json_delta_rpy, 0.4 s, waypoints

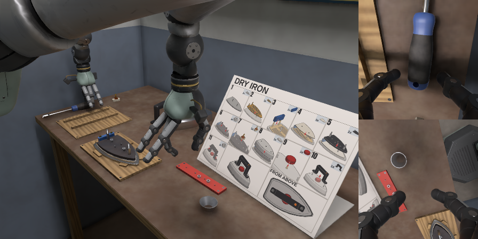R 380 -310 189, 0 0 -100, -91 43 0, 36, tips 0 -28 145, 23 102 130, 0 26 146, -23 102 129. L 641 458 28, -2 -7 -100, 28 96 -7, 52, tips 0 36 145, 23 -103 129, 0 -34 147, -23 -103 129. Base. Camera -101 -686 550, 70 57 -43, 63 -78 -1

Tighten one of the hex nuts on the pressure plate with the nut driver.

{"right": {"position": {"x": 0.2, "y": -0.1, "z": -0.1}, "rotation": {"roll": 0.0, "pitch": 0.1, "yaw": 0.0}, "thumb": {"thumb_x": 0.0, "thumb_y": -0.6, "thumb_z": 0.4}, "index": {"index_x": 0.0, "index_y": 0.5, "index_z": -0.5}, "middle": {"middle_x": 0.0, "middle_y": 0.1, "middle_z": -0.1}, "ring": {"ring_x": 0.0, "ring_y": 0.7, "ring_z": -0.7}}, "left": {"position": {"x": 1.4, "y": -0.5, "z": -6.2}, "rotation": {"roll": 0.3, "pitch": -0.3, "yaw": 0.0}, "grip": 0.39, "thumb": {"thumb_x": 0.0, "thumb_y": -2.0, "thumb_z": 0.0}, "index": {"index_x": 0.0, "index_y": -0.3, "index_z": -0.3}, "middle": {"middle_x": 0.0, "middle_y": 2.0, "middle_z": 0.0}, "ring": {"ring_x": 0.0, "ring_y": 0.5, "ring_z": -0.4}}, "base": {"forward": 0.0, "left": -0.1, "turn_left": 0.0}}
